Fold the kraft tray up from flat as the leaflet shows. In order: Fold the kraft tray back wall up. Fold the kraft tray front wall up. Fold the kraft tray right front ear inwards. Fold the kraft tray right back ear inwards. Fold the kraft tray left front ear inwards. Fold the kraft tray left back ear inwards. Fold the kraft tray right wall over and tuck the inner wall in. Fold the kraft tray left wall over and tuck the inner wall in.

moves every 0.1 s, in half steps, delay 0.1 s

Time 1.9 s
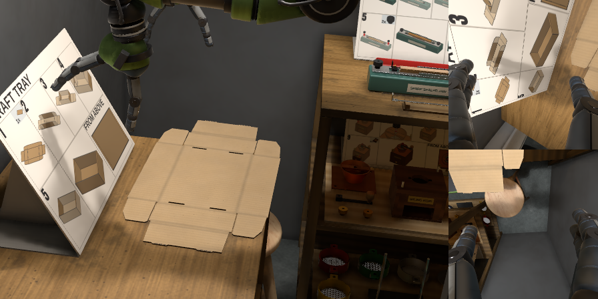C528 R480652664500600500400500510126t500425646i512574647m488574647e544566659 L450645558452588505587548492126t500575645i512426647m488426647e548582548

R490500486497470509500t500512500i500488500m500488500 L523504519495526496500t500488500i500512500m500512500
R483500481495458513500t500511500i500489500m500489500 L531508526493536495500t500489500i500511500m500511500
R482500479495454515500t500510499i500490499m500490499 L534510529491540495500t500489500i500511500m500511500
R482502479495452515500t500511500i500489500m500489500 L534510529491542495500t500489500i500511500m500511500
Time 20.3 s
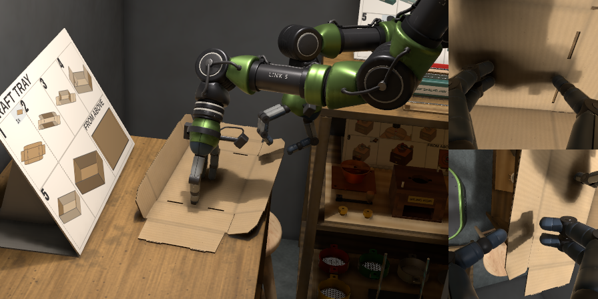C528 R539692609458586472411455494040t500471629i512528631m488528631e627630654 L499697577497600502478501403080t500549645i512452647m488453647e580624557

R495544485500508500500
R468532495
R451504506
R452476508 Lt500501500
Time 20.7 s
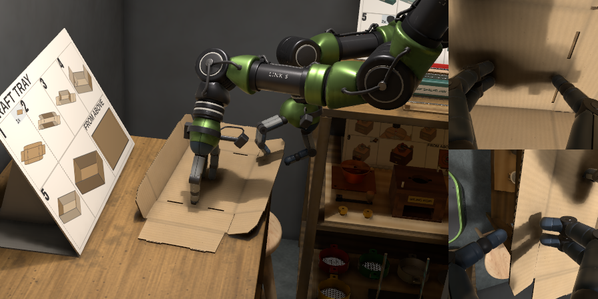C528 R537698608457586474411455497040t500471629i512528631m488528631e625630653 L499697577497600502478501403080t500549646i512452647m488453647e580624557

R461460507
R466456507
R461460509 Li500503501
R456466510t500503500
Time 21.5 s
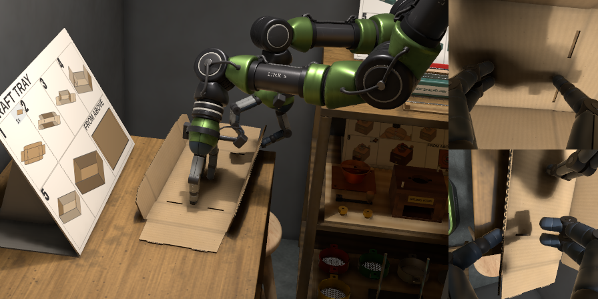C528 R523689611457587474411455497043t500468630i512528631m488528631e614630650 L498697577497600502479501402080t500550645i512452647m488453647e580624557

R445514510t500507498 Lt500499500
R447522511
R457524508t500506499
R473516505t500506499
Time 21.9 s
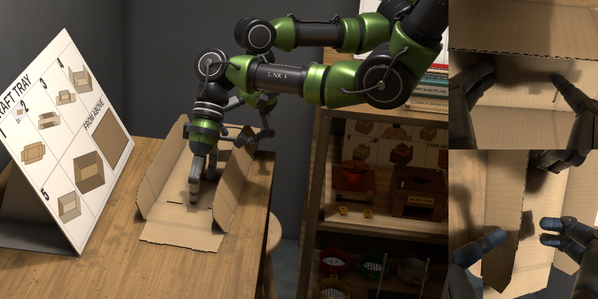C528 R514691613458587474411455497040t500471629i512528631m488528631e606629648 L498697577497600502479501402080t500550645i512452647m488453647e580624557

hold
hold
R501498498501500504500 Lt500498500
R515486493500500506500t500502501
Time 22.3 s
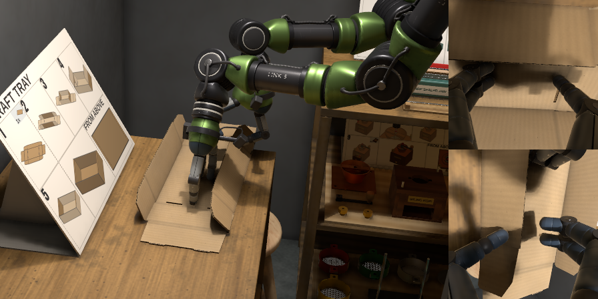C528 R512692613458587474410456497038t500473628i512528631m488528631e603628647 L498697577496600502479501402080t500550645i512452647m488453647e580623557

R531478490498500510500 Lt500497501
R547476487500500513500t500501501
R554480488500500517500t500500501
R556486486499500519500t500499501
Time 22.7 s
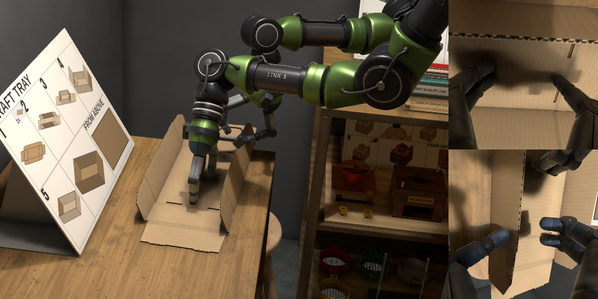C528 R518688612453584474413451497037t500474629i512528631m488528631e610629649 L498697577497600502479501402080t500550646i512452647m488453647e580624557

R554494486499500519500t500499500 Lt500497500
R552498487498500518500t500499500 Lt500496500
R546502491502490513500t500498500
R538504501505476508500t500498500
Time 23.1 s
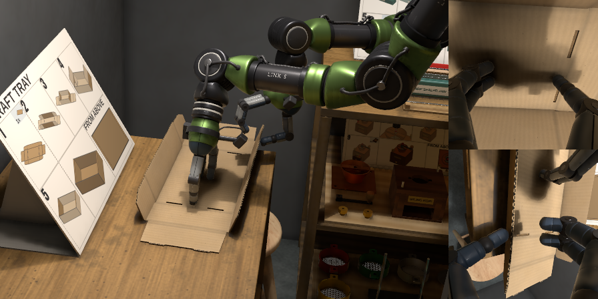C528 R526687610444579474419442497038t500473630i512528631m488528631e623630652 L498697577497600502479501402080t500550645i512452647m488453647e580624557

R529504508510462502500
R525502513511456498500 Lt500496500
R522502515513454498500
R525502513513452498500
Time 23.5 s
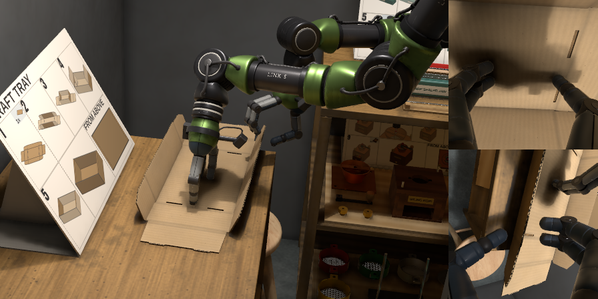C528 R531688611449579466422441478040t500471630i512528631m488528631e627630654 L498697577497600502479501402080t500549645i512452646m488453647e580624557

R525502513513452498500 Lt500496501
R522502515513454500500
R518500515509454503500
R514500514505454508500
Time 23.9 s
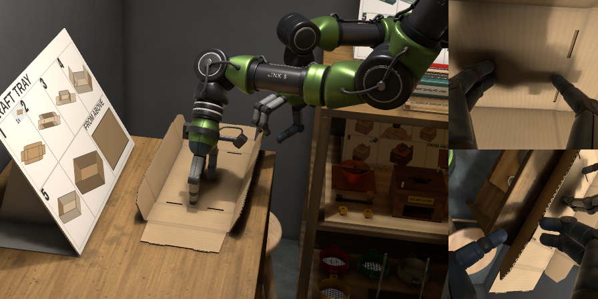C528 R536688613460582460432444453040t500471630i512528631m488528631e628630654 L498697577496600502479501402080t500549646i512452647m488453647e580624557

R512500513502454513500 Lt500495500
R510500514499454515500
R510502514499454515500
R508500514499454515500 Lt500496500
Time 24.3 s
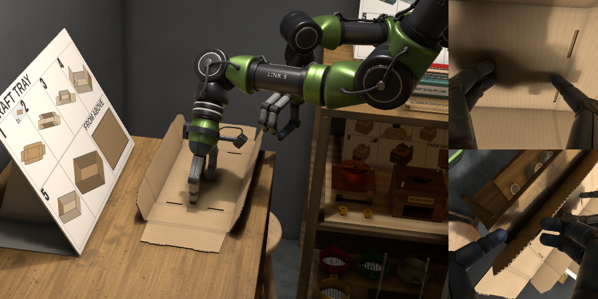C528 R538688616467580450452440436040t500471630i512528631m488528631e631630654 L498697577496600502479501402079t500548646i512452647m488453647e580624557

R508502514499454515500
R510500514498454516500
R508502514498462512500
R505500508499476508500 Lt500497500
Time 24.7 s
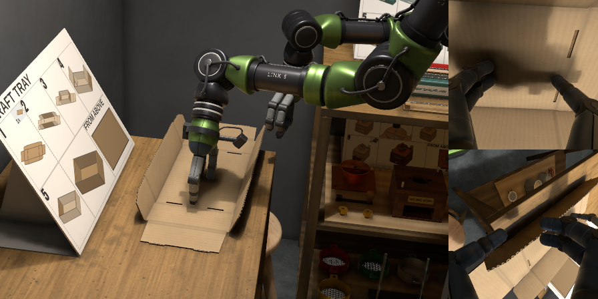C528 R539688618475577441476436427040t500471630i512528631m488528631e633629654 L498697577497600502479501402079t500548645i512452647m488453647e580624557

hold
Li500504501
hold
hold
R478500507500498500500
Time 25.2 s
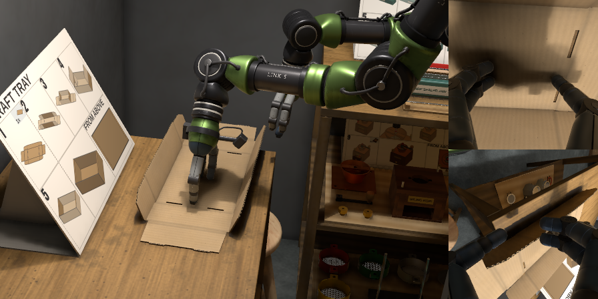C528 R540688619477576439483436425040t500471630i512528631m488528631e634629654 L498697577497600502479501402079t500548645i512452646m488453647e580624557

R454502515500494500500 Lt500497501
R432502522500492500500
R427500520500492500500
R418494508
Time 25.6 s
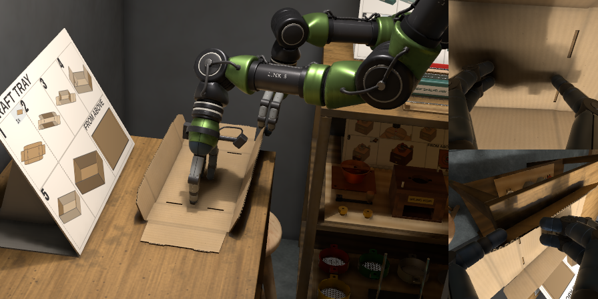C528 R532689621480576438486435425040t500471630i512528631m488528631e628630653 L498697577496600502479501402079t500548646i512452646m488453647e580624557

R411488487
R414488456
R427494425 Lt500498500
R460504405t500500499
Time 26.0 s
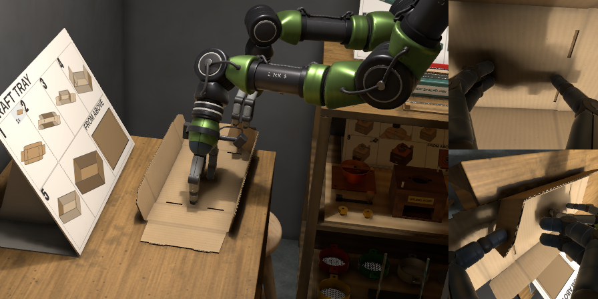C528 R518687618480576438487435425040t500471630i512528631m488528631e613630651 L498697577496600501479501402079t500548646i512453646m488453647e580624557

R491514397
R521520408
R535522428
R534518455
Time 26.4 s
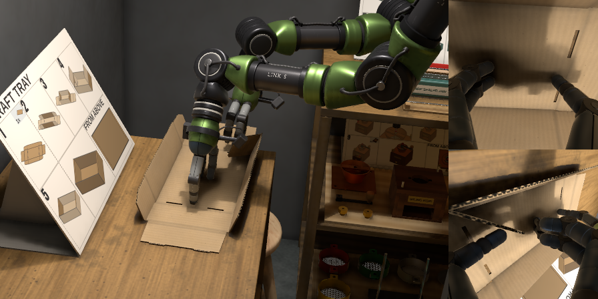C528 R516690602480576438487436425040t500471629i512528631m488528631e607629648 L498697577497600502479501402079t500548645i512452646m488453647e580624557

R524512475
Rt500500501 Li500503502
hold
hold
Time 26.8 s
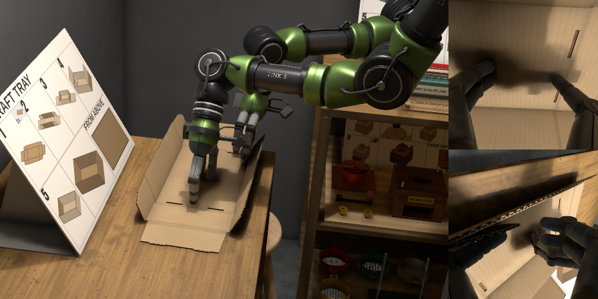C528 R520692598480576438487436425040t500471629i512528631m488528631e609629647 L498697577496600502479501402079t500548645i512453646m488453647e580624557

R496498505
R477486534
R458472570 Li500503501
R468468605
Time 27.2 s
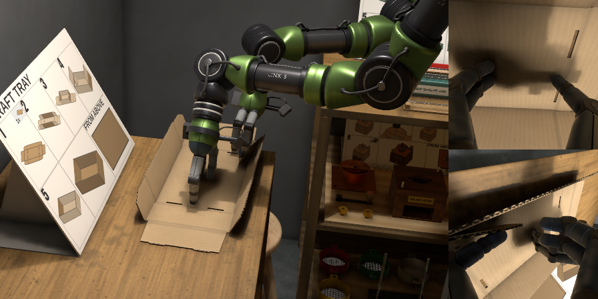C528 R518691600480576438487435425040t500471630i512528631m488528631e609629647 L498697577497600502479501402079t500548645i512452647m488453647e580624557

R486472620
R476472606
R443462579 Lt500499501
R409458556
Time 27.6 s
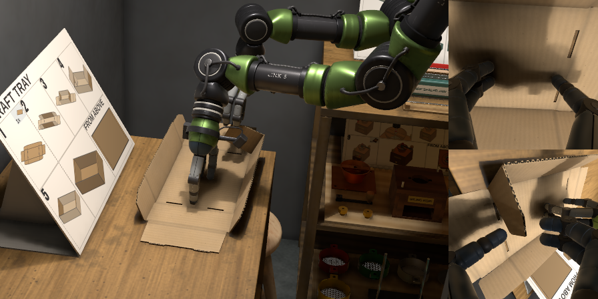C528 R513685619480576438487435425040t500471630i512528631m488528631e608629650 L498697577496600502479501402079t500549645i512453647m488453647e580624557

R396460545
R390466539 Li500502501
R388472533
R387490529 Lt500499500
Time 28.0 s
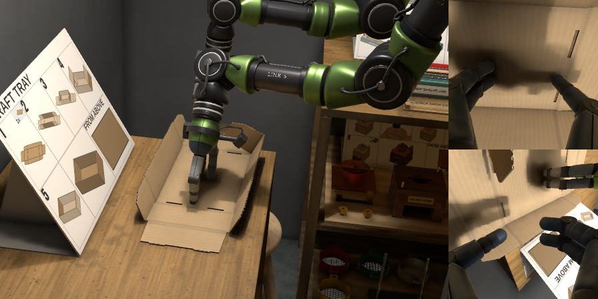C528 R495679627481576438487435425040t500471630i512528631m488528631e592625651 L498697577497600502479501402079t500549646i512453647m488453647e580624557

R395512525
R428546516
R469568508
R527558497
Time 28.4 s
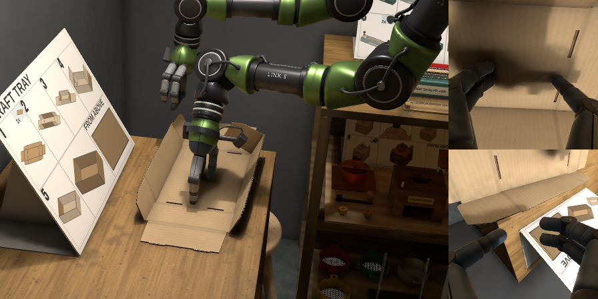C528 R479682631481576438487435425040t500471630i512528631m488528631e574617652 L498697577497600502479501402079t500549646i512453646m488453647e580624557

R569532491 Lt500499500i500502501
R593506472502500501500
R593496451
R571496424
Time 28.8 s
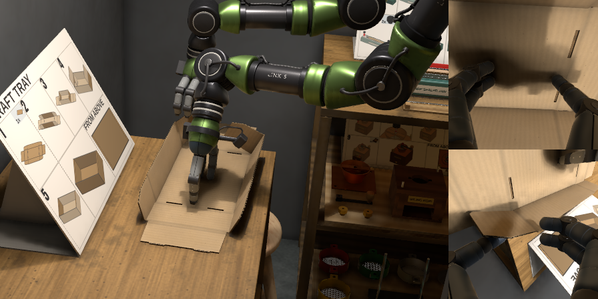C528 R489688629480576438487436425040t500471630i512528631m488528631e581621651 L498697577497600502479501402079t500549645i512453646m488453647e580624557

R544500403
R504508395 Li500501501
R473516399t500500499
R450520420
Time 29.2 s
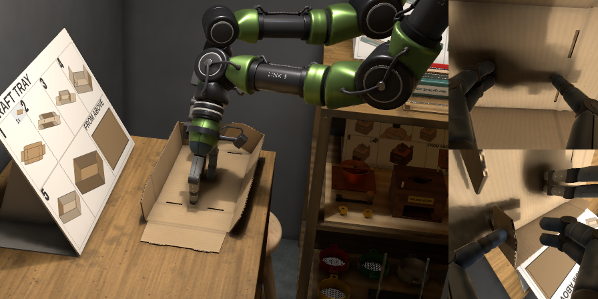C528 R495688613480577439487436424040t500471630i512528631m488528631e590624648 L498697577496600502479501402079t500549645i512453646m488453647e580624557

R445520441
R455516466 Li500501502
R470510483
hold
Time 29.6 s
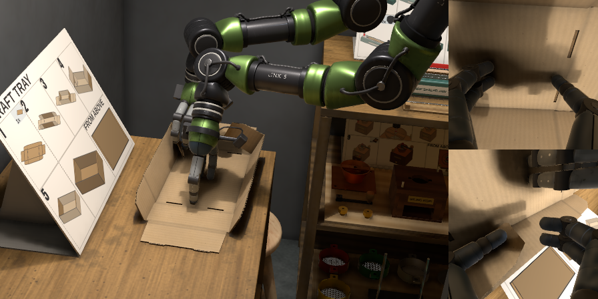C528 R487692604481576438487436425040t500471629i512528631m488528631e579619643 L498697577497600502479501402079t500548645i512452646m488453647e580624557

Rt500501501
hold
R505496504
R536486524
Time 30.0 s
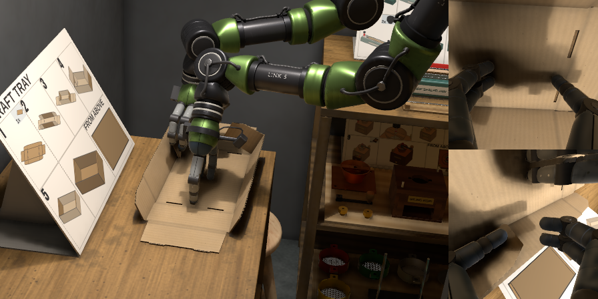C528 R486692603481576438487436425039t500472630i512528631m488528631e577618642 L498697577497600502479501402079t500548645i512452647m488453647e580624557

R566474552 Li500501501
R570474587t500499500
R552474608
R530472594509496499500
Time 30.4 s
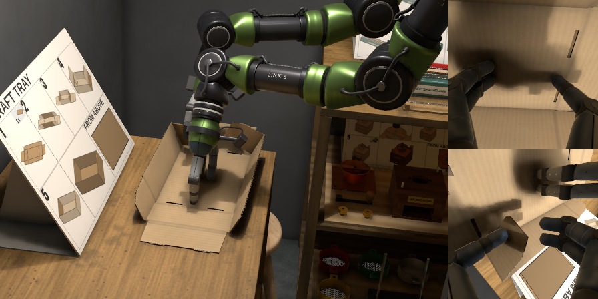C528 R495688613480576439487436424039t500472630i512528631m488528631e587623646 L498697577497600502479501402079t500548645i512452647m488453647e580624557

R522464563520490499500
R520458533529486498500
R520454520533486497500
R522454516533486497500
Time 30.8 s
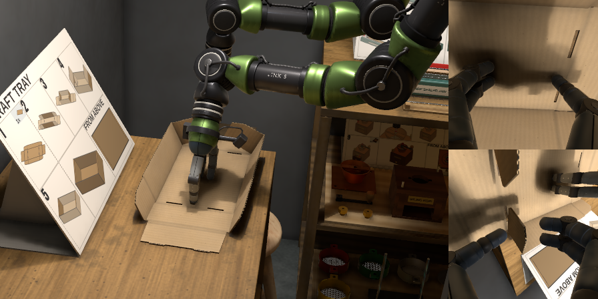C528 R499682624484583446491444417040t500471630i512528631m488528631e592625649 L498697577497600502479501402079t500549645i512453647m488453647e580624557

R520456516530486498500 Lt500500501
R516468510522490499500
hold
hold
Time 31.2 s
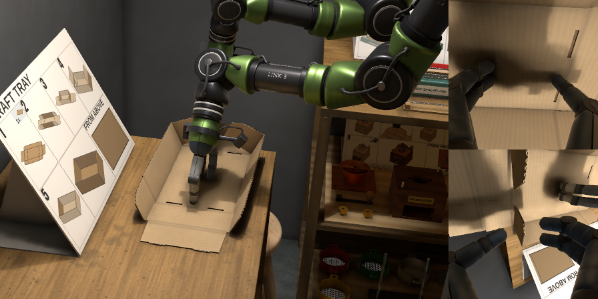C528 R502676627488590459497459409040t500471630i512528631m488528631e593625647 L498697577496600502479501402079t500548646i512453647m488453647e580624557

R500500500
Li500500501
hold
R505498498504492499500t500492505i500508505m500508505 L508502496t500493495i500509493m500508493
R514494497513480500500t500484515i500513514m500513514 L506472496t500489490i500512489m500512489
R521488495520470503500t500485515i500511514m500511514 L505444493500500500500t500488488i500513487m500513485
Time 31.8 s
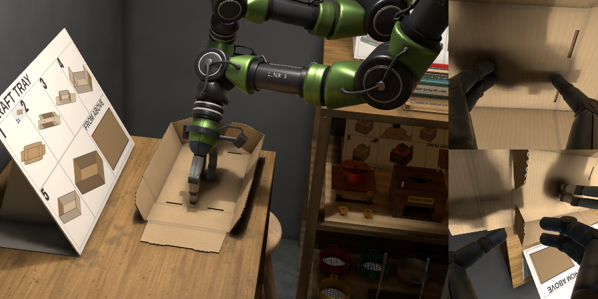C528 R502676627488591460497459409040t500471630i512528631m488528631e593625647 L498697577496600502479501402079t500548646i512453647m488453646e580624557

R524484494524464504500i500506509m500506509 L503422491505500498500t500488487i500511489m500512489
R520482492523460506500i500505504m500505504 L516428480511498493500t500493497i500501500m500501500
R512484490521458506500 L528438470519498490500t500489497i500507498m500506499
R506484489519458505500 L537448462524496487500t500497498i500503498m500502499
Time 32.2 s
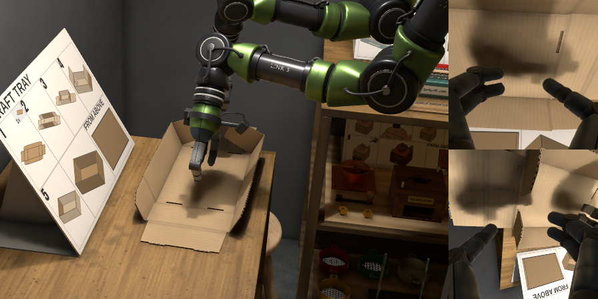C528 R505674626493595470516471406069t500455645i512541645m488541645e596626646 L499687575498600504479503402046t500533632i512469633m488469632e583625555

R502482488518458504500 L539454457526496486500t500500496i500502496m500502496
R502482488518458504500 L539456457526496486500t500501498i500500498m500500498
R504482489517458506500 L540458459524498486500t500500499i500500499m500501499
R502488482515456505500 L540468461524498487500m500501500
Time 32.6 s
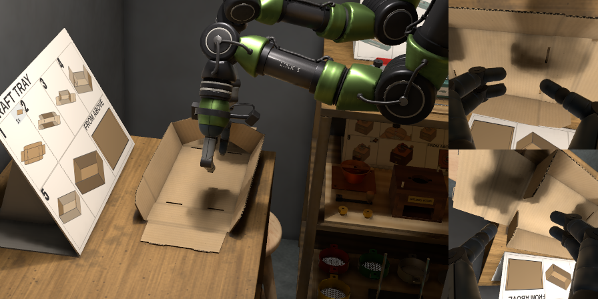C528 R506671625497598480540482410072t500455646i512544646m488544646e597626644 L505679569505598518482519403041t500530630i512471631m488471631e588627549

R501498475512456507500 L536482464523500489500i500501500
R497506467508454507500 L536496464523502489500
R495512462506454507500 L535500468521502490500
R494514459504454506500 L535502468521502490500
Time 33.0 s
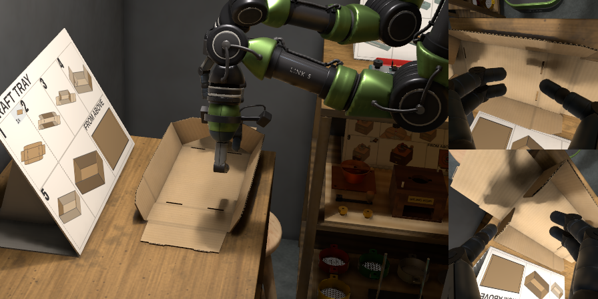C528 R506670622498599486560490421072t500455646i512544646m488544646e598627644 L511675564511595530484532407040t500529630i512472631m488472631e593628545

R495514460504454506500 L534504470521502490500
R495514460502454505500 L534504470522502491500
R498514459504454506500 L534504470522504491500
R498514459504454506500 L534502470522504491500
